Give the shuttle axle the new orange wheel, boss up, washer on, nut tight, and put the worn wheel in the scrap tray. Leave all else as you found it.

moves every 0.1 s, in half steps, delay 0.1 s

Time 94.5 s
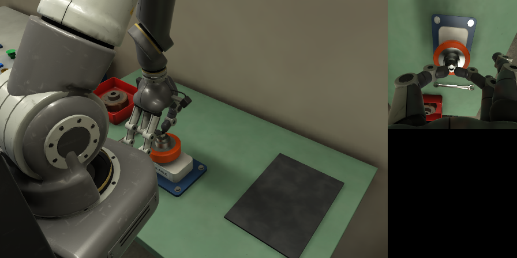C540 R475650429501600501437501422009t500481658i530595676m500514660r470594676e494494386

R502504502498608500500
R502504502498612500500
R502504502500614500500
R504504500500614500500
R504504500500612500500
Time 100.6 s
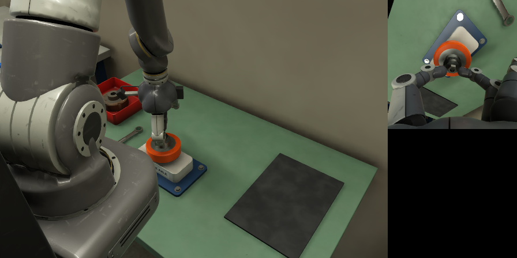C540 R476651429500600499503501600022t500476658i530624657m500521660r470622659e471491393

R502500498500396500500
R500500500500396500500
R498500500500396500500
R500500500500396500500
R502500498500396500500
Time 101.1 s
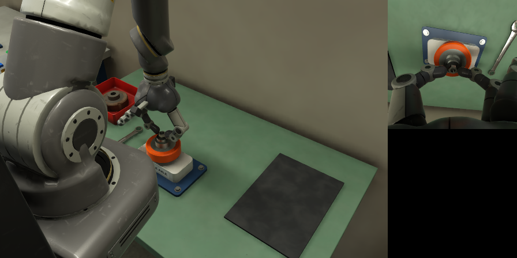C540 R476651429500600500417501555022t500476658i530624657m500521660r470622659e481492390

R500500500500396500500
R500502500500394500500
R502500500500396500500
R500500500500404500500
R500500500500440500500
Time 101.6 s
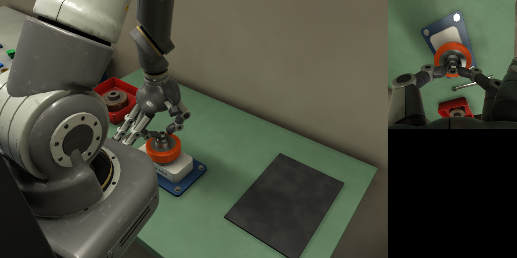C540 R476651429501600500414501449022t500476658i530624657m500521660r470622659e491494388

hold
hold
Rt500504500m500496500r500502498
Rt500505500m500495500
R500500500500500500500m500495500
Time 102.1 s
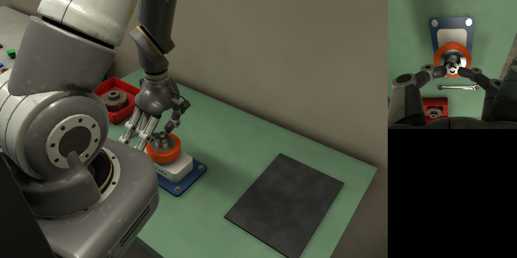C540 R476652429501600500431501428020t500477658i530624657m500521660r470622659e494495387

Rt500504500m500499500r500503497
Rt500499499m500498499
Rt500503497i500498502m500492495r500501499
Rt500506495i500494505m500486492r500497502
Rt500508495i500491507m500484491r500494505
R502500500500508500500t500507497i500492507m500487494r500493505
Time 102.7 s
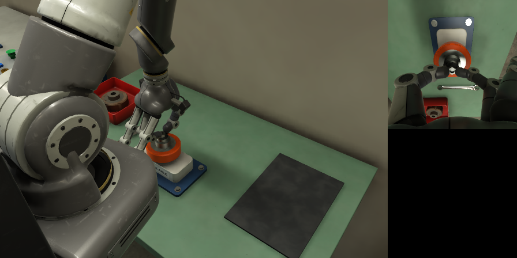C540 R475651429501600500431501428011t500482656i530621661m500516659r470617664e494495387

R500500500500546500500i500492506m500486493r500495503
R500500500500588500500i500492506r500496503
R500502502500608500500i500492505m500487493r500493504
R502502502500610500500t500506497i500493505m500488494r500493505
R502502502500610500500t500505498i500494504r500496502
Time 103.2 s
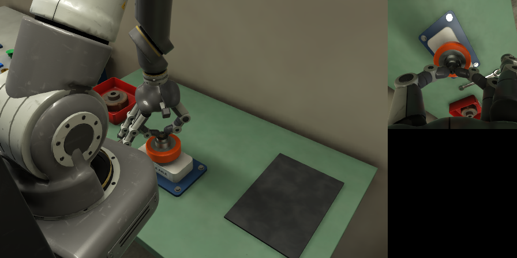C540 R475651429501600500401501486010t500482657i530608670m500516659r470607670e488493388

R502502502500610500500i500495503m500489495r500497502
R504502502500610500500t500504498i500500499r500502499
R504502502500608500500i500500499
R504502502500608500500i500498501m500490495
R504502500500610500500i500494503
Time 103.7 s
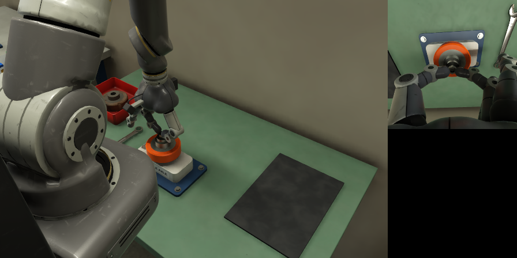C540 R475651429501600499430501571010t500482657i530604672m500516660r470604673e478491391

R504502500500610500500i500493503
R504502500500610500500i500496502
R504502498500610500500t500503498i500496502
R504502498500610500500
R504502498500610500500
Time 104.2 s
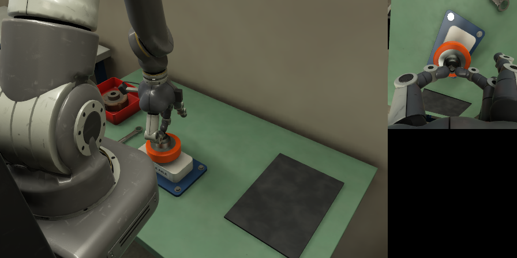C540 R475651429500600500537500593010t500482657i530597676m500515659r470606671e469491394

R502502496500610500500
R502502496500610500500
R500502496500608500500
R500502498500608500500i500499500m500492496
R500502498500610500500
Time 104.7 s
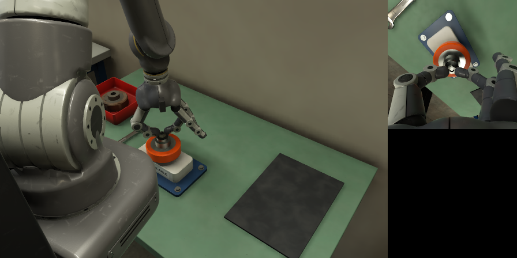C540 R476651429499600500599501514010t500481657i530595676m500515659r470606671e460491396

R500502498500608500500
R500502498500608500500
R500502500500608500500
R500502500500608500500m500493496
R500502500498608500500
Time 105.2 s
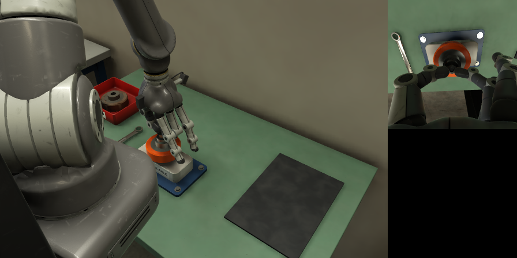C540 R475651428499600501561501421010t500481657i530594676m500515659r470606671e448493398

R500502500498608500500
R500502500500608498500
R502500500500608498500
R502500500500608500500
R502500502500600500500t500505498m500491496
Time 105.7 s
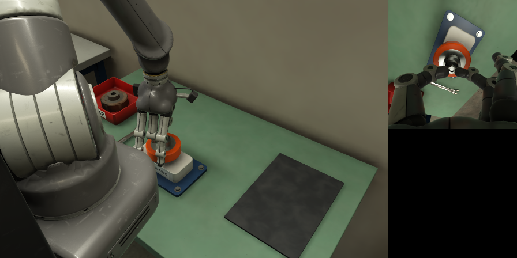C540 R475651428500600501462501407010t500481657i530594676m500515659r470606671e433498401

R502500502500562500500
hold
hold
Rt500504499m500491496
Rt500503499m500493497r500501499
R502504500500492500500t500501500m500498499
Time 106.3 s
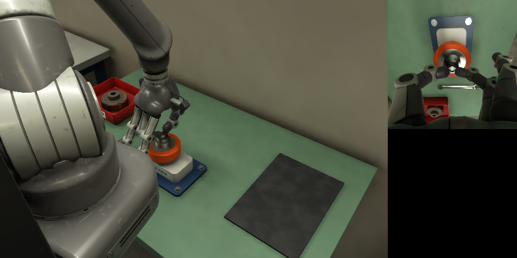C540 R475651429500600501430501428010t500482657i530594676m500515660r470606671e426501402

R502506500498480500500t500499500m500501500r500501500
R502506500498446500500t500497500m500502500e532488499
R500504500500408500500t500496500m500503500
R500502500500390500500t500495500m500503500
R502500498500390500500m500503500r500499501
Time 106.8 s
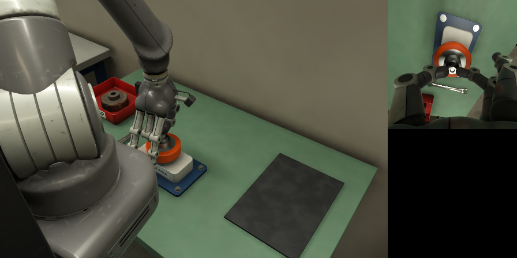C540 R475652429500600500453500412013t500481657i530594676m500517660r470605672e433499401

R500500500500392500500t500498500m500502500
R500498500500392500500i500514493r500508494
R500498500500392502500i500517491r500509494
R500500500500392502500t500500501i500517490r500515489
R502500502500392500500i500516489
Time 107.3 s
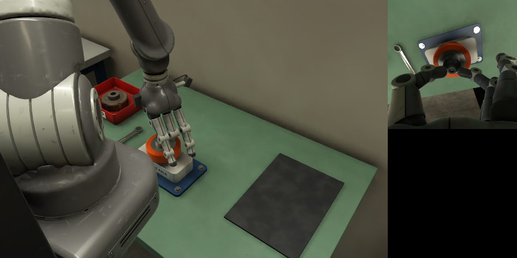C540 R475652428500600500562500422020t500477657i530605671m500521660r470609670e446494399

R500500500500392500500i500514490r500508494
R500500498500394500500i500510492r500505496
R500500500500394500500r500505496
R500500500500394502500i500503497r500505496
R500500500498394502500
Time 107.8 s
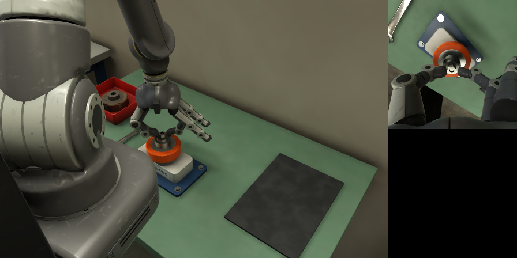C540 R476652428500600500600500504020t500477658i530622660m500521660r470621661e458492396

R502500500498394500500
R500500500500394500500
R500500498500392500500i500504496
R502500498500392500500
R500500500500394502500i500504496
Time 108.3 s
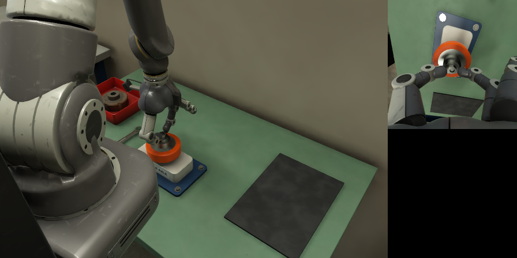C540 R476652429500600499538500593020t500477658i530622660m500521660r470624657e467491394

R500500500500394502500
R500500498500394500500
R500500498500394500500
R500500500500394500500
R502500500500394500500
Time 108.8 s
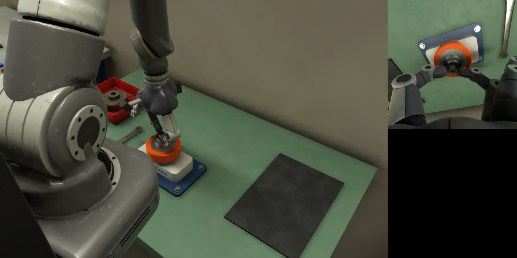C540 R476652429500600500439500579020t500477658i530622660m500521660r470625657e477492392

R502500500500394500500
R500500500500394500500
R498500500500394500500
R500500500500394500500
R500500500500394500500
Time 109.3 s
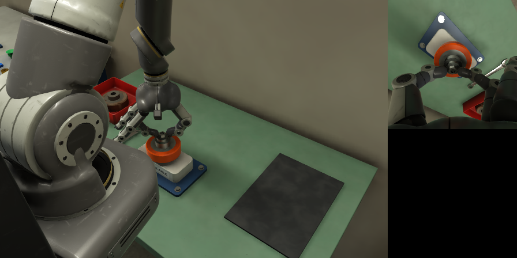C540 R475652429500600500401500488021t500477658i530622660m500521660r470625657e488493389

R500498500500400500500
R500498500500438500500
R500500500
hold
Rt500504500i500503497m500496500
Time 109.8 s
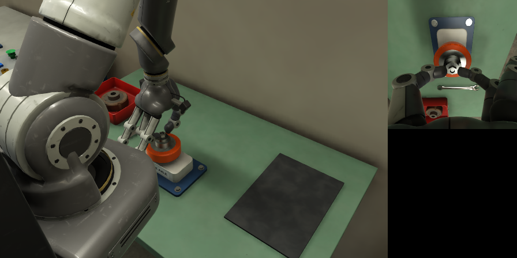C540 R475652429500600500431501428021t500477658i530622660m500521660r470625657e494496387

Rt500505500m500495500
R500500500500500500500
R500500500t500504500m500496500
Rt500501499i500503497m500496498r500499501
Rt500505496i500499500m500489494r500495504
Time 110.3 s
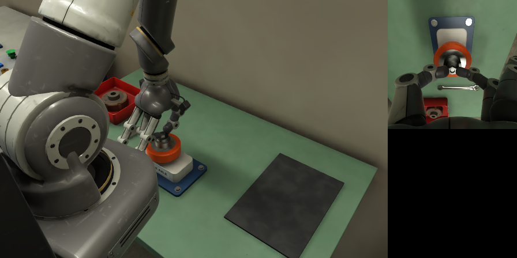C540 R475652429501600500431501428013t500481658i530621660m500517660r470625657e494496387

R500500500500508500500t500508494i500495504m500484490r500493506
R500500500500546500500t500506496i500494505m500488493r500493506
R502500500500588500500t500507497i500495504m500487494r500492506
R502500502500606500500i500496502r500492506
R502500502500610500500t500506497i500496502r500492506
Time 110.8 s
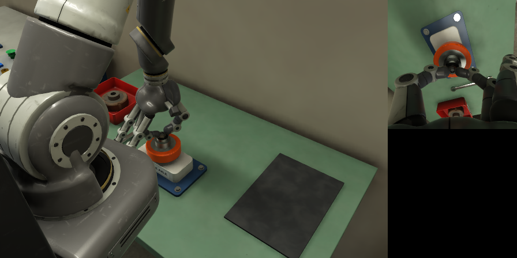C540 R475652429501600500406501465010t500483657i530612667m500516659r470615665e491494388

R502502502500610500500i500497502m500488494r500492505
R502502502500610500500t500505498i500493504r500492505
R502502502500610500500t500504498i500492505m500489495r500495503
R502502502500608500500i500495503m500490495r500494503
R504502502500608500500i500496502
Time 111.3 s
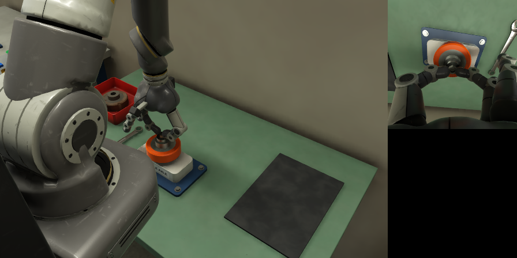C540 R475652429500600500417500556010t500483657i530604672m500516660r470605672e481492391

R504502500500610500500t500503498r500496502
R504502500500610500500r500496502
R504502500500610500500i500498501r500496502
R504502500500610500500i500497501m500491496
R502502498500608500500
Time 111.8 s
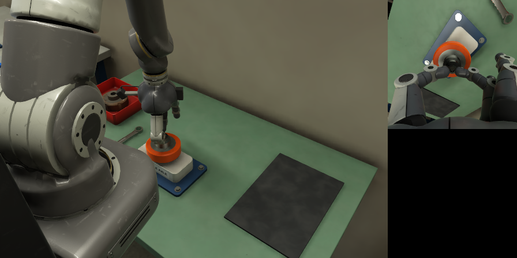C540 R475652429500600500517500598010t500482657i530599675m500515659r470598675e471491393

R502500498500608500500i500498501r500498501
R502500498500608500500i500497501
R502502498500610500500
R500502498500610500500
R500502498500608500500
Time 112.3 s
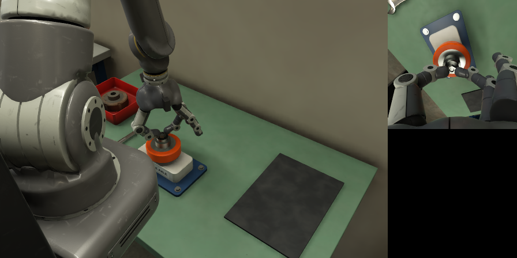C540 R476652429500600500594500534010t500481657i530594676m500515659r470596676e462491395

R500502498500608500500m500493496r500499500
R500502498500608500500t500504499
R500502500500608500500
R500502500500608500500
R500502500500608500500
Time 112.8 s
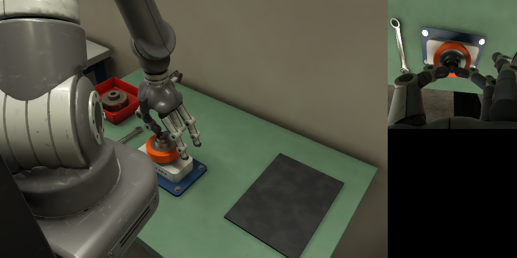C540 R475652428499600501576501435010t500481657i530594676m500515659r470595676e451492398

R500502500500608500500
R500502500498608500500
R502502502498608500500
R502502502500608498500
R502502500500606498500
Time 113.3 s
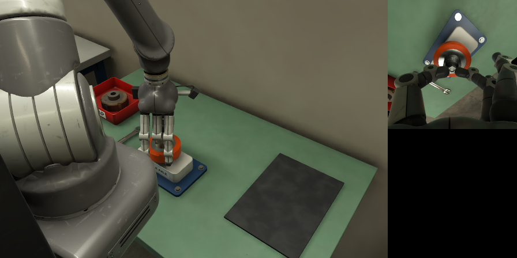C540 R475652429500600501482501402010t500482657i530594676m500515659r470595676e437497400

R502502500500600500500
R502502502500562500500
hold
hold
R502502500498498500500
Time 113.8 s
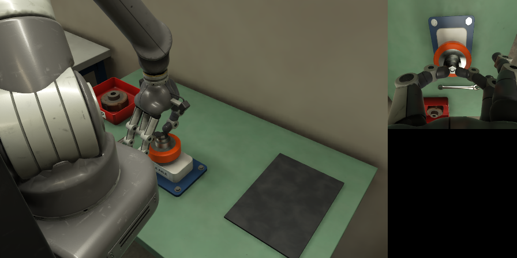C540 R475652429500600501430501428010t500483657i530594676m500516660r470595676e427501402

hold
hold
R502504500500492500500t500502499m500494497
R502504500500480500500t500501500m500498499
R504504500500444500500t500499500m500501500
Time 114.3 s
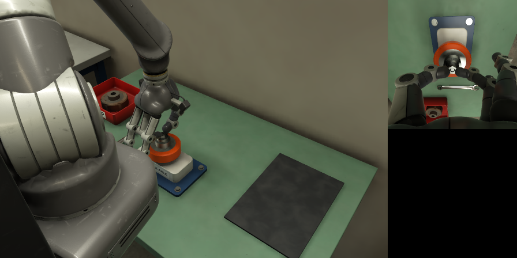C540 R475652429501600501433501426010t500483657i530594676m500516659r470595676e426502402

R504504498500408500500t500497500m500502500e554476496
R502504498500392500500t500496500m500503500
R500502500500390500500t500496500m500503500
R498500500500390500500t500497500m500503500
R498500500500392500500t500497500m500501500
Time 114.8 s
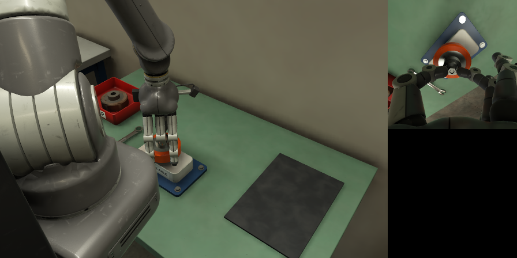C540 R476652429500600501515501401017t500479657i530594676m500519659r470595676e439496401

R500500500498392500500t500498500i500510495m500501500r500510495
R500498500498392500500t500499501i500519489r500519490
R500498500500392502500i500520488r500523486
R500500500500394502500i500519487
R500500500500394500500i500513490
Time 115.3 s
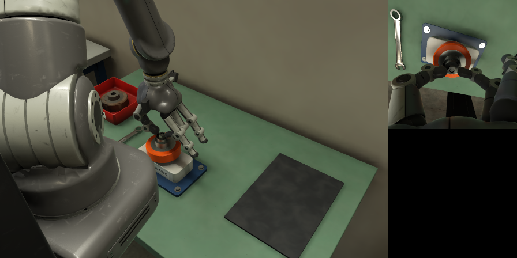C540 R476652429500600500593500463021t500477658i530612666m500521660r470615665e451493398

R500500500500394500500i500508494r500505496
R500498498500394502500i500505496
R500498498500392502500m500500501r500505496
R500500500500392500500r500505495
R500502500500394500500r500504496
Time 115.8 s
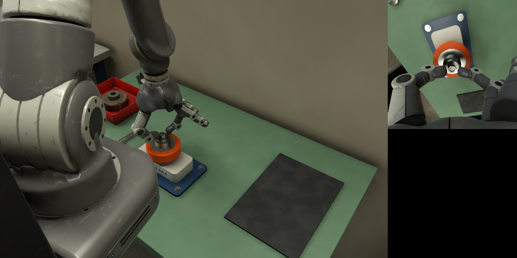C540 R476652428499600500585500553021t500477658i530624657m500521660r470620661e462491396

R500500500498394500500r500504496
R502500500498394500500
R502500500500394500500
R500500500500394500500
R500500500500394500500
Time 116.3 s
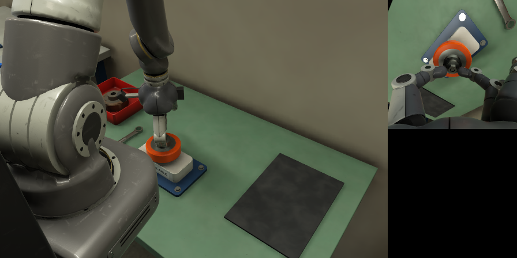C540 R476652429500600499487501599021t500477658i530624657m500521660r470621660e471491394

R500500500500394500500r500505496
R500500498500394500500
R500500498500394500500
R500500500498392500500r500501499
R502500500498392500500
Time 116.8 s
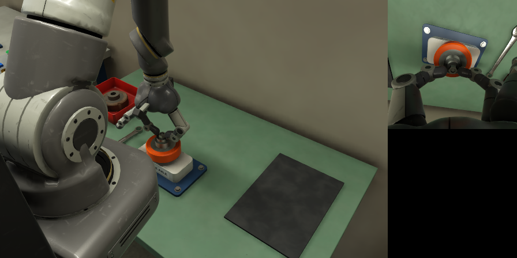C540 R476652429501600500413501549021t500477658i530624657m500521660r470625657e480492391

R502500500500394502500
R500500500500394502500
R500500500500392500500
R500500502500400500500
R498500500500440500500
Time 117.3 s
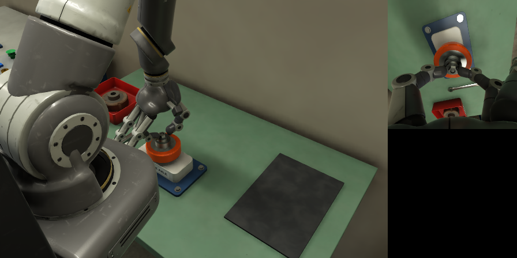C540 R476652429501600500419500441021t500477658i530624657m500521660r470625657e492495388

R500500500
R500500500500498500500
Rt500504500m500495500
R500500500t500505500
Rm500494500
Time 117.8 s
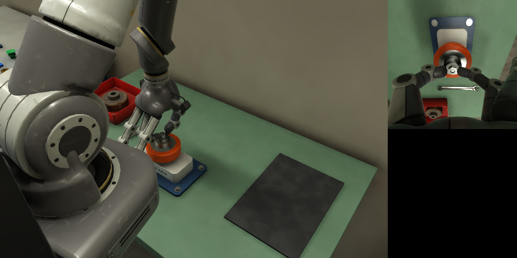C540 R476652429501600500431500428017t500478658i530624657m500519661r470625657e494496388

Rt500504500m500500499
Rt500499500m500498499
Rt500503497i500497503m500491495r500497503
Rt500507495i500493506m500483491r500493506
Rt500511493m500479487r500493506
R500500500500508500500i500492506m500480488r500492506
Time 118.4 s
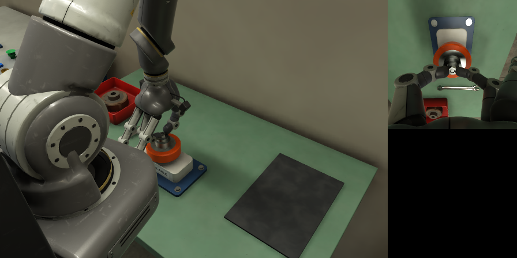C540 R475652429501600500431500428011t500482657i530622659m500516660r470623659e494496388

R502500500500546500500t500511494i500492506m500479488r500492506
R502502500500586500500t500510495i500492506m500481489r500492506
R500502500500604500500t500508496i500492505m500484491r500492505
R500502500500608500500t500509496i500492505m500482490r500492505
R502502500500608500500t500510495i500492505m500480489r500492505
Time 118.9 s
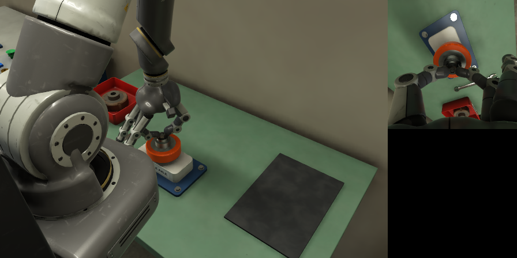C540 R475652429500600500407500464011t500482657i530611668m500516660r470612667e489494389

R502500500500608500500i500492505m500479488r500492505
R502500502500608500500i500493504r500493504
R502502500500608500500i500496502r500496502
R502502500500608500500r500498501
R502502500498608500500i500499500r500498501
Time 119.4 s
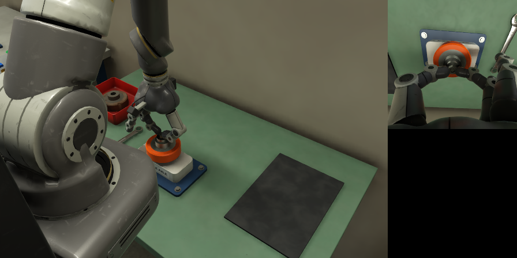C540 R475652429500600500428500570010t500483657i530599675m500516660r470600675e479492392

R504500500500606500500
R504500500500606500500i500498501
R504502498500608500500i500497501r500499500
R504502498500608500500
R504502498500606500500
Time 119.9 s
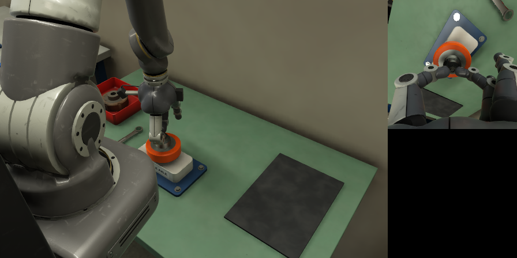C540 R475652429500600499512501599010t500482657i530597675m500516660r470598675e470491394

R504502498500608500500t500510494i500499500r500497501
R502502498500608500500
R502502498500606500500
R502502498500606500500
R502502498500608500500
